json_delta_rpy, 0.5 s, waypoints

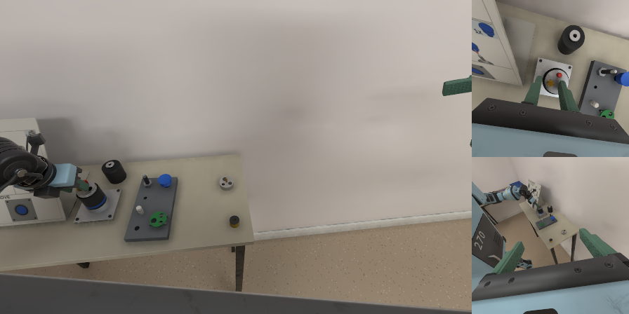R 365 -284 434, 24 88 -41, 97 -24 4, 110. L 422 463 113, 38 7 -92, 18 -98 0, 33. Base. Head 4 46. Camera 97 6 600, 69 5 -72, 7 -100 0

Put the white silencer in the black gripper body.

{"right": {"position": {"x": 0.1, "y": -0.1, "z": 0.2}}, "left": {"position": {"x": 0.2, "y": -4.0, "z": 21.0}}, "base": {"forward": -0.2, "left": 0.2, "turn_left": 0.0}}
